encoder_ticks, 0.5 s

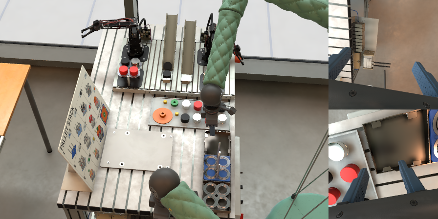R joints 93 32 -122 115 84 -63 76, 606 -67 50, -10 -1 -99, -11 99 0, 54. L joints 66 71 -62 110 84 -97 36, 698 482 277, 0 0 -100, 0 100 0, 110. Torso joints 782. Base. Camera 566 1105 1601, 13 -61 -78, -98 -20 0
3103,2410,664,3357,3007,1335,2916,54,2795,2857,1345,3297,3004,944,2462,110,782,0,0,2048

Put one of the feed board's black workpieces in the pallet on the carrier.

3126,2551,619,3403,2998,1336,2821,54,2794,2857,1344,3296,3004,945,2461,110,783,0,0,2048
